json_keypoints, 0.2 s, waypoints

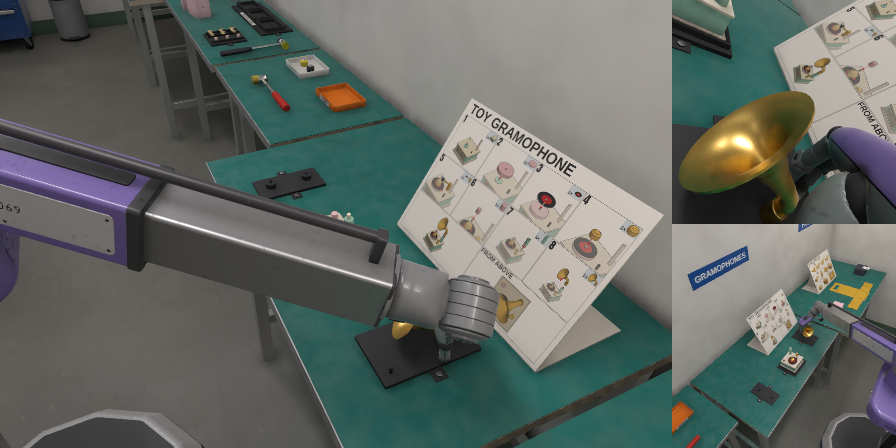R 716 -306 24, 0 0 -100, 66 75 0, 32, tips 15 24 122, 24 71 123, 6 71 123, -9 31 78, -18 32 70. Base. Camera 334 -717 692, 33 71 -62, 91 -42 -1
{"arm": {"points": [715.6, -305.6, 144.4, 698.6, -325.7, 24.5, 732.6, -286.7, 24.3], "thumb": [14.6, 24.2, 122.3], "index": [23.5, 71.2, 123.3], "middle": [5.9, 70.6, 122.6], "ring": [-8.7, 31.3, 78.5], "little": [-18.3, 32.1, 70.4]}, "base": [0.0, 0.0, 0.000]}

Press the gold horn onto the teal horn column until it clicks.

{"arm": {"points": [714.5, -305.0, 144.4, 699.5, -322.7, 24.4, 729.6, -288.3, 24.3], "thumb": [14.6, 28.2, 122.3], "index": [23.5, 65.2, 123.3], "middle": [5.9, 67.6, 123.6], "ring": [-8.7, 31.2, 77.9], "little": [-17.8, 32.0, 70.2]}, "base": [-0.1, 0.0, 0.000]}
